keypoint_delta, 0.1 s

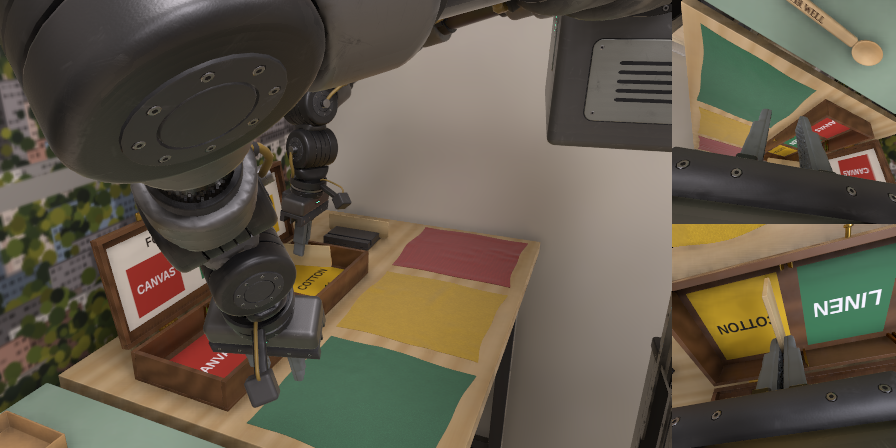R -73 448 1049, -13 99 7, -43 1 -90, 3. L -65 381 550, 7 87 49, -99 0 14, 30. Base. Camera 553, 0 35 93, 100 1 0

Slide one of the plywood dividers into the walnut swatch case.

R475501447499500493503500501 L500500500 B500500500
